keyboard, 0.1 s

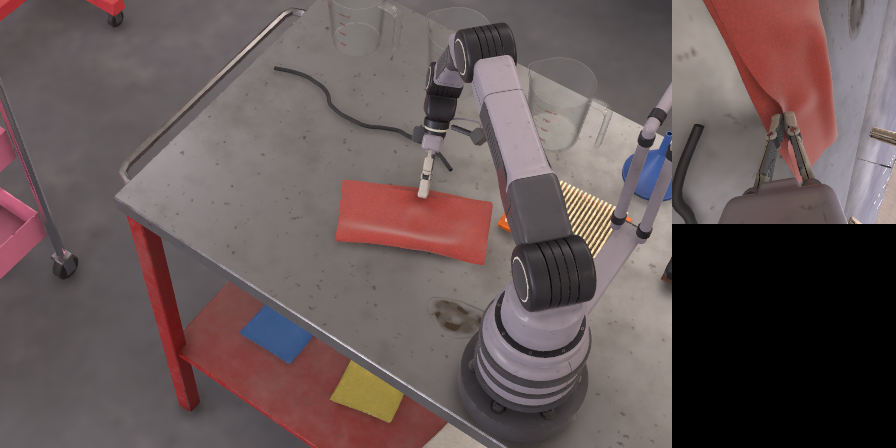R 151 1630 1204, -16 79 -59, -22 -61 -76, 2. Camera 1656, 0 82 57, 100 1 0

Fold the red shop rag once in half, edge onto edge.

> d1 w3 i1 x2
